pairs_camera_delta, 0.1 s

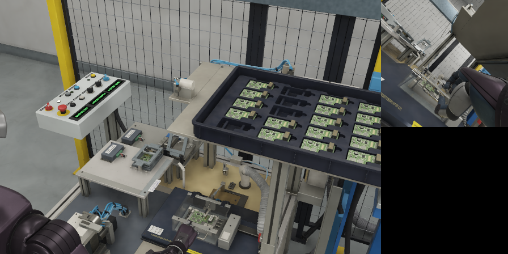R -6 366 1427, 28 28 92, 31 -93 19, 11, tips 15 23 91, 15 56 92, 6 36 62, -8 33 54, -18 33 49. Camera 1212, 0 -82 -57

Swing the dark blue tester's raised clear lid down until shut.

position x=-13 y=-17 z=-44 rotation rx=+0.1 ry=-0.1 rz=+0.0 grip=+7 thumb thumb_x=-1 thumb_y=-4 thumb_z=+0 index index_x=-1 index_y=+5 index_z=+0 middle middle_x=+0 middle_y=+0 middle_z=+0 ring ring_x=+0 ring_y=+1 ring_z=+1 little little_x=+0 little_y=+0 little_z=+1
